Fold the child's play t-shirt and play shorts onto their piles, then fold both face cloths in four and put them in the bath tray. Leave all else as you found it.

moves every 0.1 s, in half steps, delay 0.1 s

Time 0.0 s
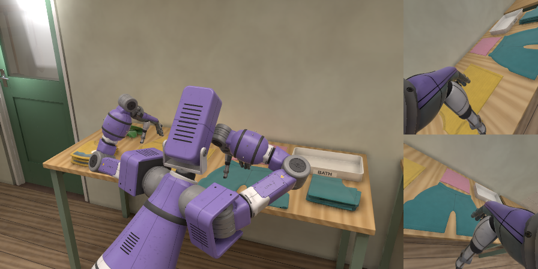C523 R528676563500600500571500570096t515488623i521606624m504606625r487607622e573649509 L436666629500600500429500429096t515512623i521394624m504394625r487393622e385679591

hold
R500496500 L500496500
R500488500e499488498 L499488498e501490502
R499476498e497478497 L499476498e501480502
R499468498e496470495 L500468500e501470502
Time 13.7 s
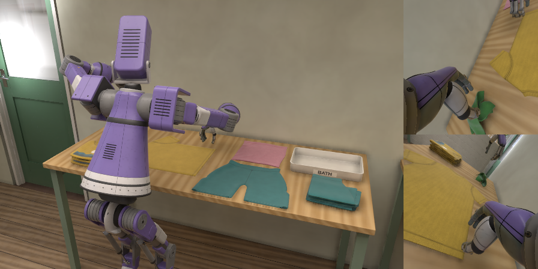C523 R505705704500600500414499551045t515517624i521577625m504577625r488578622e525643623 L391668743475596511423487437045t515483624i521423625m504423625r488423622e336589675

L416474467494500505500e446488446
L428482459493504501500e449496447
L441490453492506497500e453504448
L458496452490508495500e457512453
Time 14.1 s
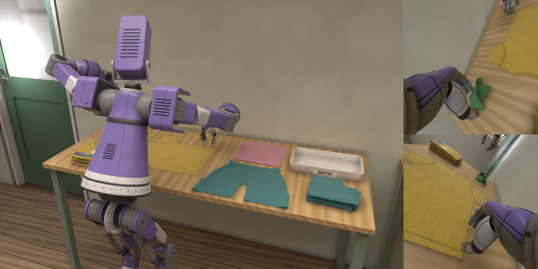C523 R505705704499600500414499551045t515517624i521577625m504577625r488578622e525643623 L373662735473596508422484439045t515483624i521423625m504423625r488423622e324586663

L474500451491510492500e462518459
L487504451491514489500e466522463
L498508452491516487500e471526469
L508508454491516487500
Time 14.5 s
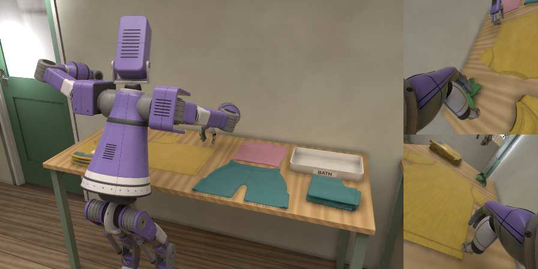C523 R505705704500600500414499551045t515517624i521577625m504577625r488578622e525643623 L367662724480598504417486447045t515483624i521423625m504423625r488423622e315590653

L516508460492516488500
L520506462494518487500
L521506466495518485500
L522504473497514490500e490528495
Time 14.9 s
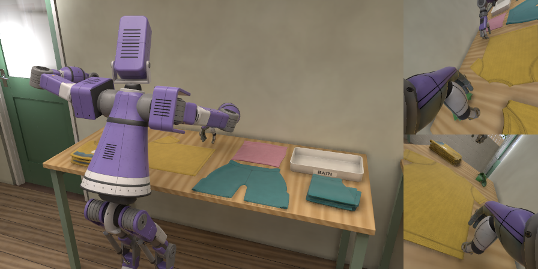C523 R505705704500600500414499551045t515517624i521577625m504577625r488578622e525643623 L370664715491600501409493459045t515483624i521423625m504423625r488423622e310596648

L520502477498512491500e493526498
L517500483498510491500e496518498
L511500488498506494500e497508497
L505502493499504498500e499504498
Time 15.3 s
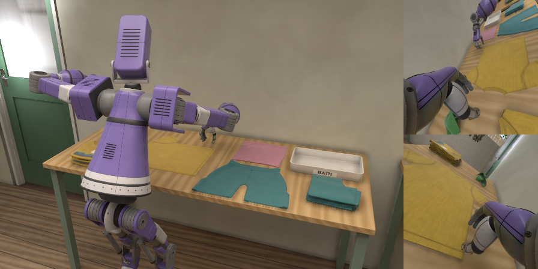C523 R505705704500600500414499551045t515517624i521577625m504577625r488578622e524643623 L375664710499600500405499468045t515483624i521423625m504423625r488423622e308601647

L502500499e499502498
Le499502498
hold
hold
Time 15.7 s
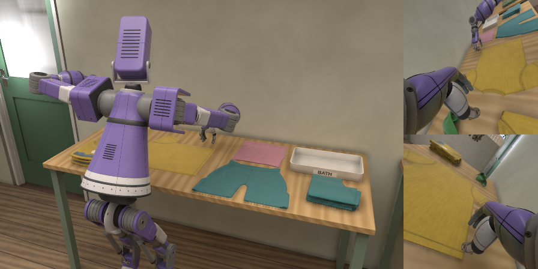C523 R505705704500600500414499550045t515517624i521577625m504577625r488578622e525644623 L375665709500600500405500470045t515483624i521423625m504423625r488423622e308602647

L522506507500498500500
R502504499499498498500 L543512513500496500500
R501506502 L547516515500492500500e512638529
R500504503 L550518518500490500500e529640531
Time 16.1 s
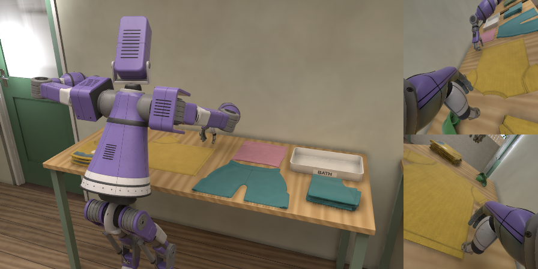C523 R505705704500600500413500550045t515517624i521577625m504577625r488578622e525644623 L380666710500600499405500469045t515483624i521423625m504423625r488423622e308612650

R499504498 L562520520502490499500
R500506500 L569522522500490500500
R502512499500498500500 L573530524500490500500
R500506500 L576534530503490500500
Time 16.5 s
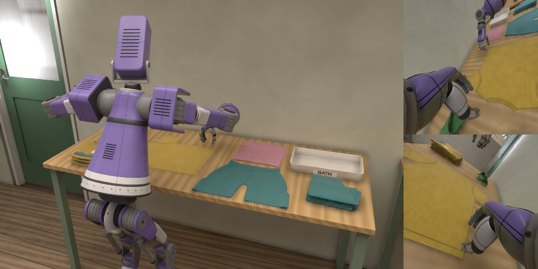C523 R505706704500600500413500550045t515517624i521577625m504577625r488578622e524644624 L393671715500600499408500461045t515483624i521423625m504423625r488423622e317637658

R500506500 L576540530501490502500
R501506502500498500500 L579544527500490500500
R501508502 L576546527502490499500
R500508500 L577548531502490499500
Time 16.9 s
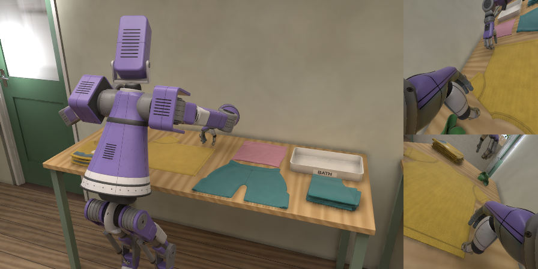C523 R506708704500600500412500548045t515517624i521577625m504577625r488578622e523644624 L410679721500600499411499454045t515483624i521423625m504423625r488423622e332650668

R500508500500498500500 L576550533503490500500
R501506502 L574554531503490500500
R501506502 L570554532502490499500
R500506500500498500500 L564554535502490499500
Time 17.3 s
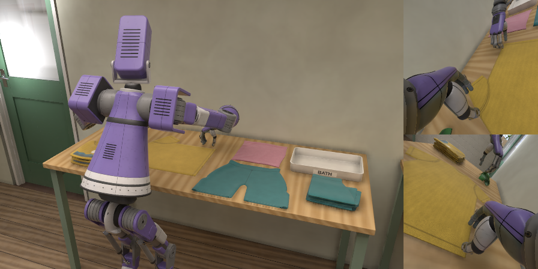C523 R506709704500600500412500547045t515517624i521577625m504577625r488578622e522645625 L427690728500600499415499447045t515483624i521423625m504423625r488423622e349658673

R500506500 L554554532502492499500
R502506499 L550556531500494500500
R503506500 L543552526501494502500
R501504502 L540550521503494500500
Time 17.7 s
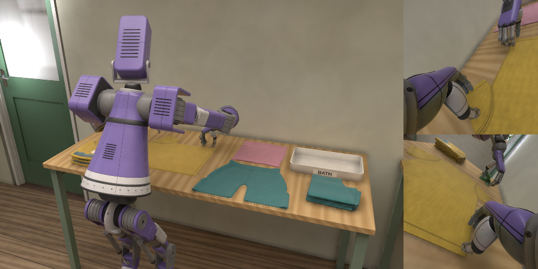C523 R506711704500600500412500547045t515517624i521577625m504577625r488578622e521645626 L440701735500600499418499442045t515483624i521423625m504423625r488423622e364662675

R498504501500498500500 L534546521502494499500
R500504500 L526540518502496499500
L515526511
hold
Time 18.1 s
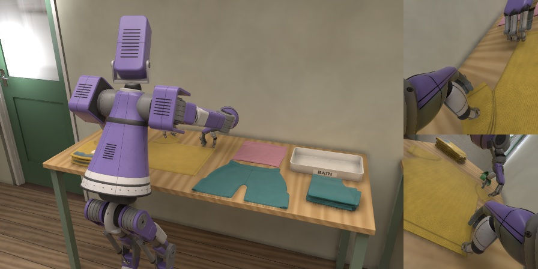C523 R506712704500600500411500546045t515517624i521577625m504577625r488578622e520646626 L448711740500600499421499439045t515483624i521423625m504423625r488423622e374663676

hold
L500500500
hold
R499508498 L498508501
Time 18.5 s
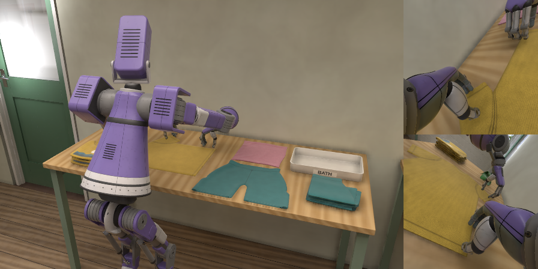C523 R506712704500600500411500546045t515517624i521577625m504577625r488578622e520646626 L449712740500600500421500439045t515483624i521423625m504423625r488423622e375663676

R498516494 L498514501
R498514494 L498512501
hold
L500502500
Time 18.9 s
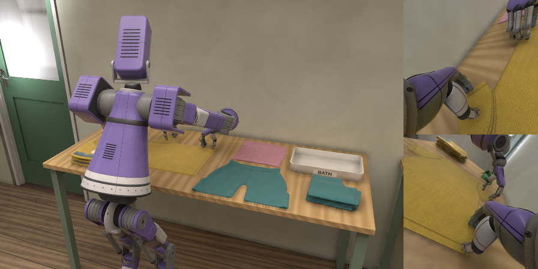C523 R506714703500600500411500546045t515517624i521577625m504577625r488578622e520647626 L449714741500600500421500439045t515483624i521423625m504423625r488423622e376664675

hold
hold
hold
R500502500 L500502500
R500504500 L500504500
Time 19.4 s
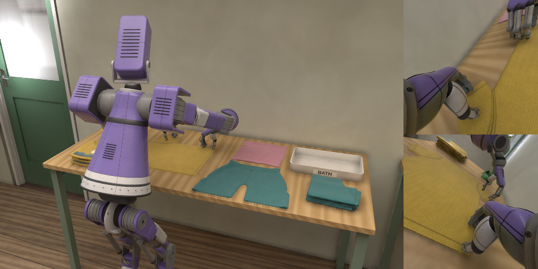C523 R506714703500600500411500546045t515517624i521577625m504577625r488578622e520647626 L449715741500600500421500439045t515483624i521423625m504423625r488423622e376664675

R500504500 L500504500
hold
hold
R500502500 L500504500
R501506502 L500506500
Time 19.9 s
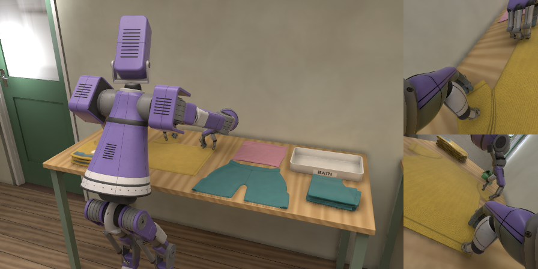C523 R506715703500600500411500546045t515517624i521577625m504577625r488578622e520647626 L449715741500600500421500439045t515483624i521423625m504423625r488423622e376664675

hold
hold
hold
R500502500 L500502500
R500506500 L500506500
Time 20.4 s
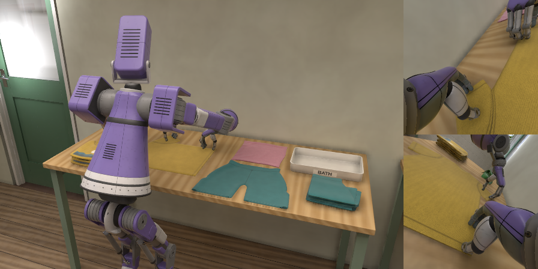C523 R506716703500600500411500546045t515517624i521577625m504577625r488578622e519648626 L449716741500600500421500439045t515483624i521423625m504423625r488423622e376664675

hold
hold
hold
Rt500505500i500498500m500499500r500495500 Lt500495500i500503500m500501500r500505500
Rt501516497i500491499m500495499r500494500 Lt501484498i500509499m500504499r500506500
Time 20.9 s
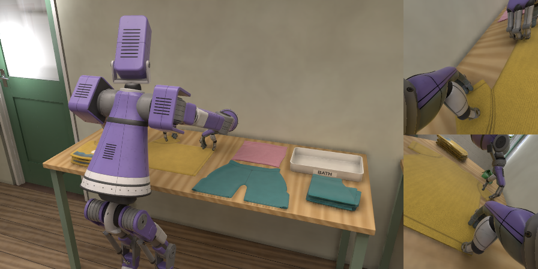C523 R506716703500600500411500546045t515517624i521577625m504577625r488577622e519648626 L449716741500600500421500439045t515483624i521423625m504423625r488423622e376664675

Rt502527493i500485497m500492498 Lt502473494i500515497m500508498
Rt502525493i500485497m500491498r500496500 Lt502476493i500514497m500509498r500504500
Rt501517495i500489498m500492499r500495500 Lt501485495i500510498m500508499r500506500
Rt500502501i500495500r500494500 Lt500499500i500503500r500507500
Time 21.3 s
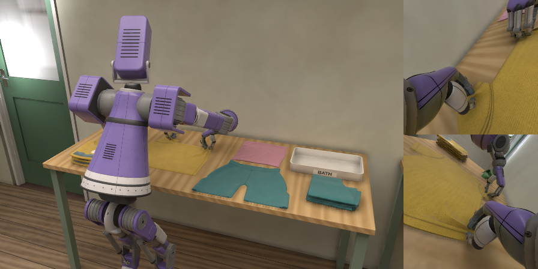C523 R506716703500600500411500546008t517543618i521563623m504568623r488571622e519648626 L449717741500600500421500439008t517458619i521438623m504432623r488429622e376664675

Rt499496503i500499501m500497501r500494500 Lt499506503i500500501m500502501r500506500
Rt499493504r500494500 Lt499508504i500498501r500505500
Rt499494503i500501501r500497500 Lt499506503i500499501
Rt499492503i500503501m500501501r500501500 Lt499504502i500499501r500503500
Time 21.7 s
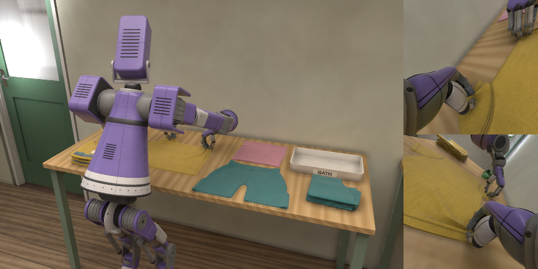C523 R506716704500600500411500546008t516540621i521561624m504565624r488563622e519648626 L449717741500600500421500439010t516462621i521439624m504435624r488437622e376664675

R500502500t499489503i500503502m500500501 Lt500497500i500503500m500502500
Rt499489503i500503502 L500502500t501491498i500505499m500504500r500502500
Rt499495501i500501500r500497500 Lt502481492i500511496m500507498
Rt501510498i500495498m500497499r500495500 Lt503476488i499515494m500509497r500502500
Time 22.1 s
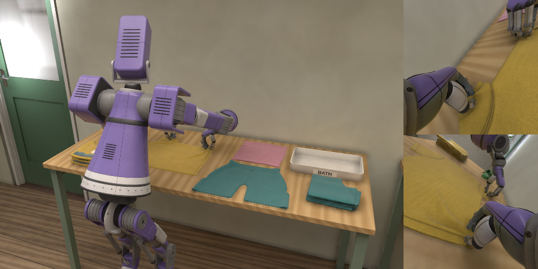C523 R506716704500600500411500546018t515532624i521564626m504565625r488565622e519648626 L449717740500600500421500439004t516459621i521442624m504438624r488440622e376664675

Rt502521493i499489496m500494498r500495500 Lt502484492i499511496m500506498r500503500
Rt503525491i499487496m500493498 Lt501488495i499510497m500503500
Rt504528485i499484493m500491496r500498500 Lt503480490i500515495m500506499r500502500
Rt504524486i500483493m500492497r500498500 Lr500502500
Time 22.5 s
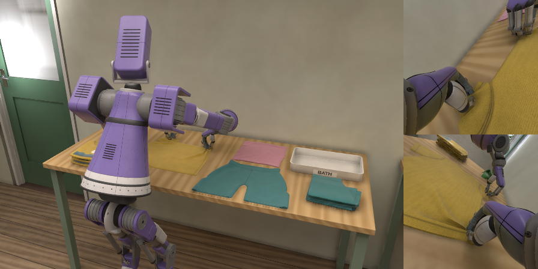C523 R506716703500600500411500546000t516547620i520558624m504559624r488560622e519648626 L449717740500600500421500439000t516456620i520442624m504442623r488442622e376664675

Rt504523486i500482492m500492497r500498500 Lt504473484i499520491m500509496r500502500
R501502502t504524485i499481492m501492497r500498500 Lt504473485i498521491r500502500
Rm501492497r500498500 Lt504471483i499523490m501509496r500502500
Rt503525484m501491497r500497500
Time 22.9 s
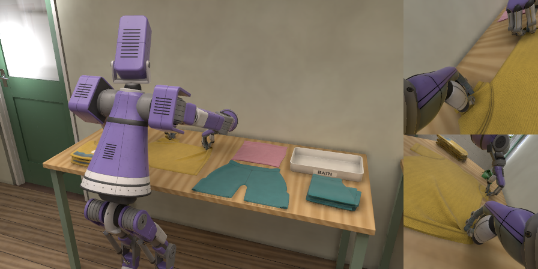C523 R506716704500600500411500546000t517554617i527551622m504556622r488557622e519648626 L449717740500600500421500439000t516455620i522441625m503445623r488445622e376664675

Rt503513492i495491496r500497500 Lt504470482i498524489m501509497r500502500
Rt503508496i496494498m500495499r500497500 Li499525488m501509496
Rt498477514i498509506m499502504r500495500
Rt500479513i499507505r500495500 Lt505469481i499526488r500501500
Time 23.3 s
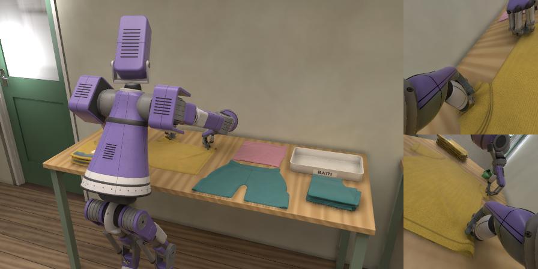C523 R506717704500600500411500546000t514565612i521547621m504552622r488554622e519648627 L449716740500600500421500439000t516454621i521441625m504445624r488447622e376664675

Ri500503503m500499502r500494500 Lm501510495
Rt502482510i499499501m501496501
Ri499497500m501495500 Lr500501500
Rt502483509i499496500m501495500
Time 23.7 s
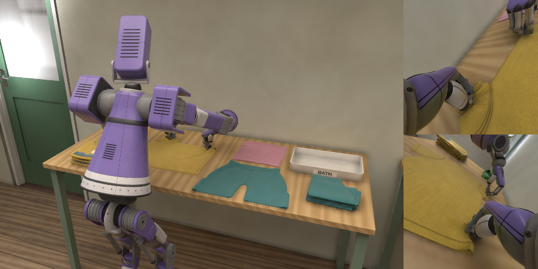C523 R506716704500600500411500546000t513563616i522552626m503551626r488547622e519648627 L449716740500600500421500439000t516454621i521441625m505445624r488448622e376664675

Rt502487506i499495498m501496498 Lm500511495
Rt504502498i497484493m502491495
Rt506517488i496473487m502486492
Rt507521485i496471485m502485491
